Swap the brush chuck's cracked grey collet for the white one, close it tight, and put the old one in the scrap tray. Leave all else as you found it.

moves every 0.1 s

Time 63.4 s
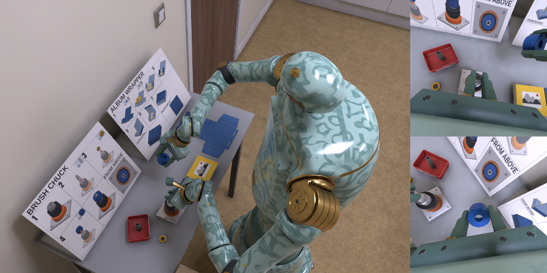C553 R460801445444582487438470572043e525750516 L470808411443576533550500587013e525767326

L503500498503500506500
L502501499502500503500
L501501499
hold
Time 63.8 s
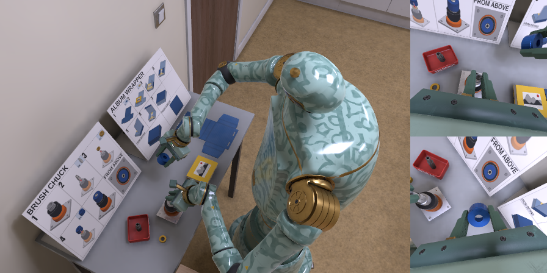C553 R460801445444582487438470572043e525750516 L470808411440572535550500587013e528768324

hold
L501503500
L501507500499500501500
L500509500
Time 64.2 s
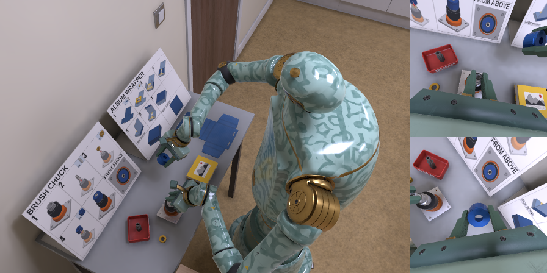C553 R460801445444582487438470572043e525750516 L471811411440572534550501587013e528769324

L500510500500500500500
L500509499
L500508499
hold
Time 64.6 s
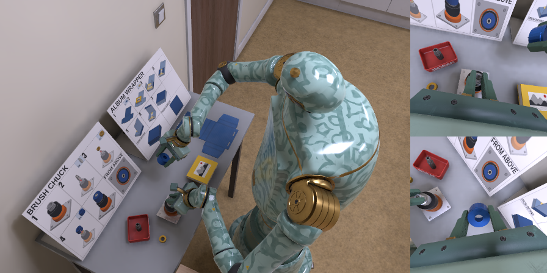C553 R460801445444582487438470572043e525750516 L471814411439572535550500587013e529769325

L500502500
hold
hold
L500500500500500500500
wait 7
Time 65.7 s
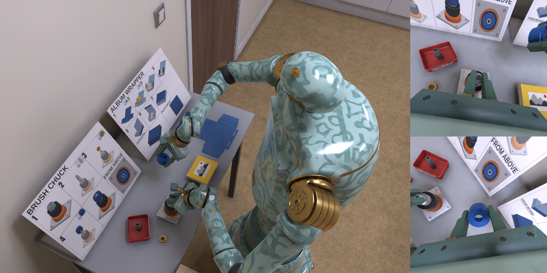C553 R460801445444582487438470572043e525750516 L471814411439572535550500587013e529769325

L500500500500500500527
hold
hold
hold
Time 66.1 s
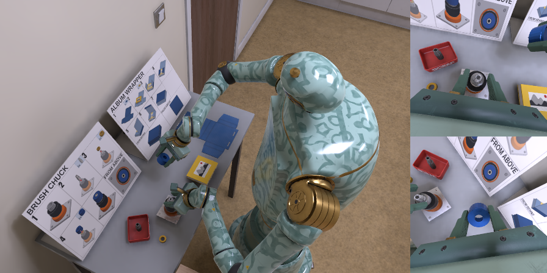C553 R460801445444582487438470572043e525750516 L470814411439572535550500587040e529769325

L501498500
L501493500
L499488497500500500503
L497482487500500499500
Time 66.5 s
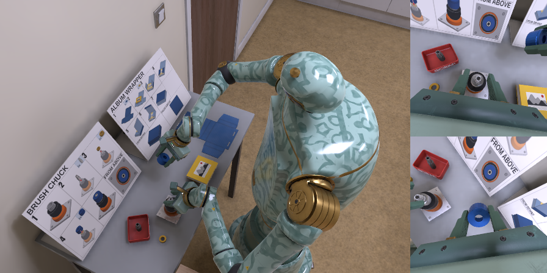C553 R460801445444582487438470572043e525750516 L470810410440572535550500587043e529769324

L495482475500500498505
L494493463500500497500
L494505456499500497500
L496515455499500497500
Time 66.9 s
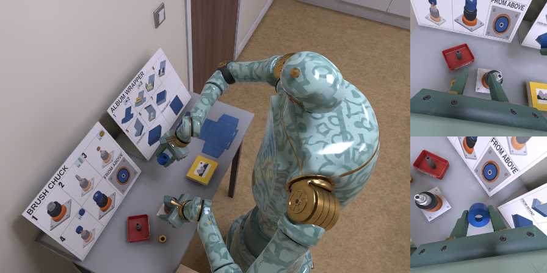C553 R460801445444582487438470572043e525750516 L468809394442574534550499587045e529762311

L498523458498500497504
L499529465497500497500
L498530473497500497500
L498525484498501498500
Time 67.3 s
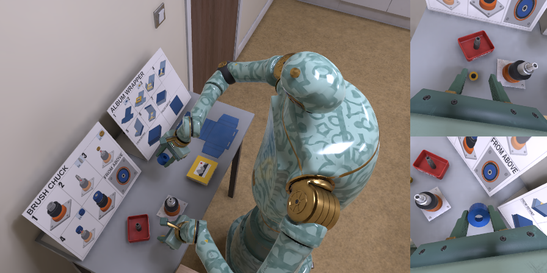C553 R460801445444582487438470572043e525750516 L467821380446578531550500587049e532758304

L498517492498501499500
hold
L500501500
hold
hold
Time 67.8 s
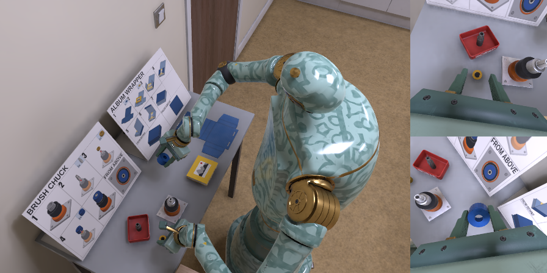C553 R460801445444582487438470572043e525750516 L466824379447579531550500586049e532758304

L498507501
L496515503500499500495
L495518504
L495517504500500500493
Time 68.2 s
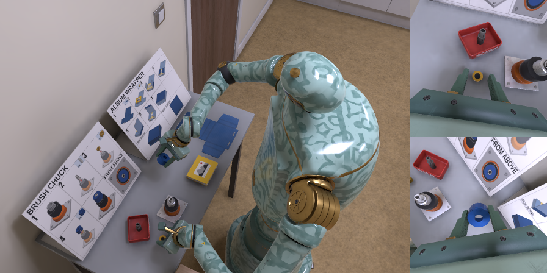C553 R460801445444582487438470572043e525750516 L464830380446579530550500587044e532760307

L497514503
L497510502
L499506501
L500502500
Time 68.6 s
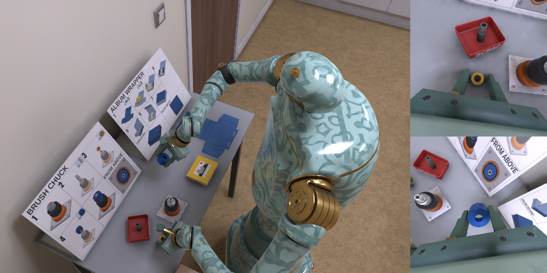C553 R460801445444582487438470572043e525750516 L463835381447579531550500587041e531762310

hold
L500500500500500500460
hold
L500500499
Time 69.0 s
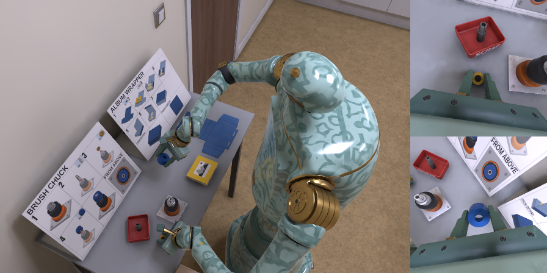C553 R460801445444582487438470572043e525750516 L463835381447579531550500587026e531762310

hold
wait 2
L501494500
L502487501
L507479506e503499495
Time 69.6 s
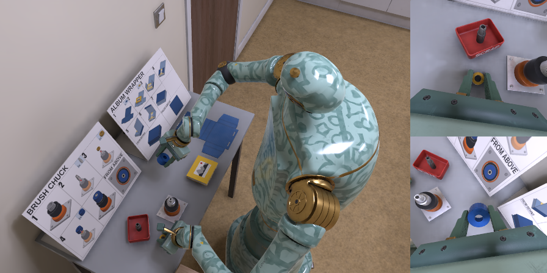C553 R460801445444582487438470572043e525750516 L464832381447579531550500587026e531761309

L514473513
L518472522
L519472528
L518473533
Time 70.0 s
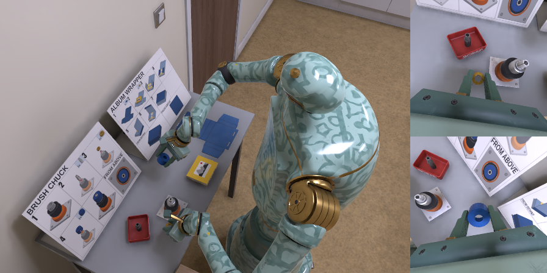C553 R460801445444582487438470572043e525750516 L471820389446579531550500587026e532763309

L516475535
L512478535
L508482532500499500500
L504489524
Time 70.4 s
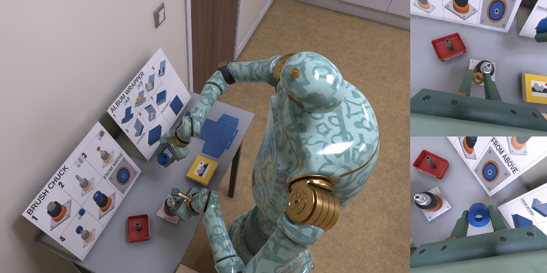C553 R460801445444582487438470572043e525750516 L476811404446579530550500587026e529767319

L500494516
L499498508
hold
hold
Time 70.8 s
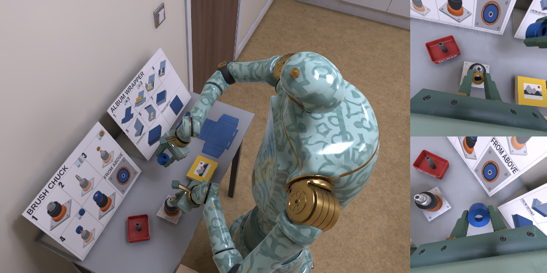C553 R460801445444582487438470572043e525750516 L476809408446579530549501587026e528768323

hold
L495500502499500498500
L490500505498500496500
L487500508497500494500
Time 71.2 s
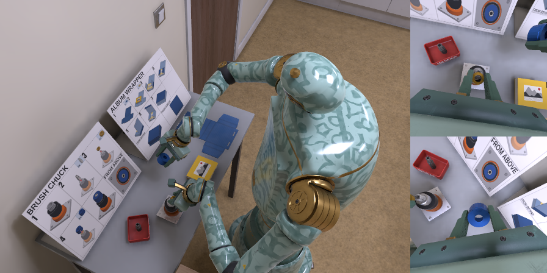C553 R460801445444582487438470572043e525750516 L473810410449581528549500587026e525767325

L487502507496500492500
L491502506495500491500
L495502504495500491500
L498502501496500492500
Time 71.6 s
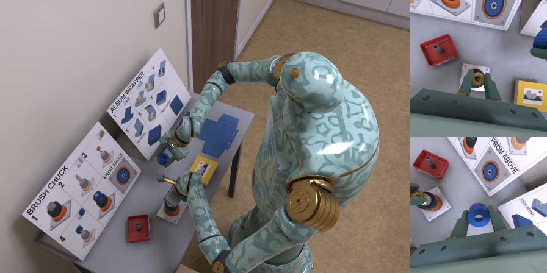C553 R460801445444582487438470572043e525750516 L469811412460589522549500587026e519765332

L500502500497500493500
L501502500498500496500
L502502499
hold
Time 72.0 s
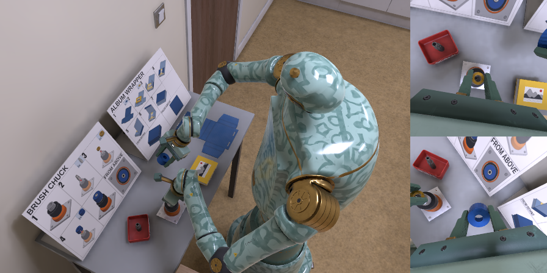C553 R460801445444582487438470572043e525750516 L470812412465591520549500587026e517764334

L503501498
L503501498501500502500
L503501498502500504500
L502499499504500508500
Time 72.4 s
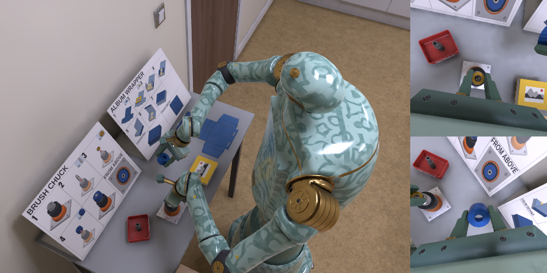C553 R460801445444582487438470572043e525750516 L470812411461589522549500587026e519765332

L502499499505500510500
L502499498506500511500
L502499499506500511500
L501500499504500507500
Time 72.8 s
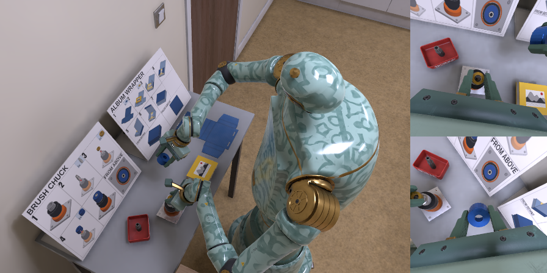C553 R460801445444582487438470572043e525750516 L471812411447579530549500587026e524767327

L500501500
hold
hold
hold
hold
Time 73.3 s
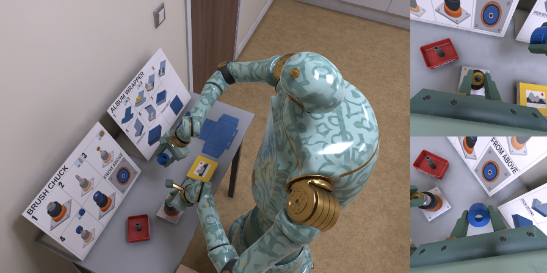C553 R460801445444582487438470572043e525750516 L471812411447579530549500587026e525768327

L500502500500501500500
L500505500
L500506500
L500505500
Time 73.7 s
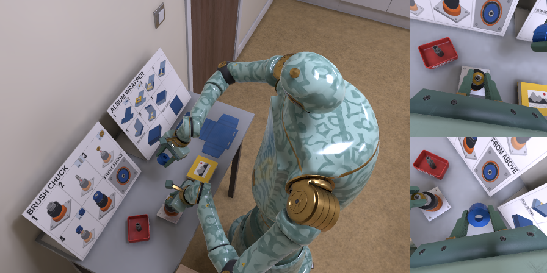C553 R460801445444582487438470572043e525750516 L470814411447579531550500587026e525768327

L500502500500500501500
hold
L501500500
hold
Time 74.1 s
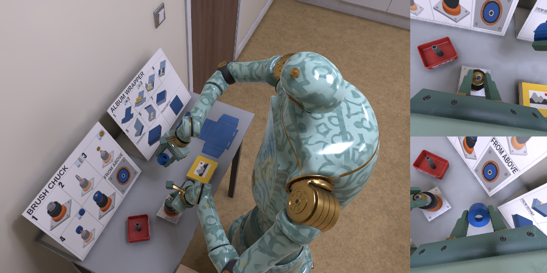C553 R460801445444582487438470572043e525750516 L470815411446579531550500587026e525768327

L501500500500500500519
hold
hold
hold
R500500499 L500498500
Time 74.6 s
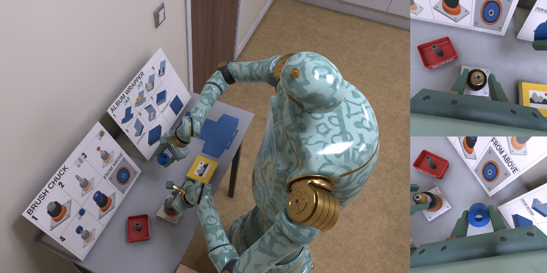C553 R460801445444582487438470572043e525750516 L471815411446579531550500587045e525768327

R501500495501499498500 L500493500e501500500
R503500490502498496500 L501488497500500500503e501499497
R506500482504497492500 L505487486500501501500e505496485
R509499473506495489500 L508488473501501502503
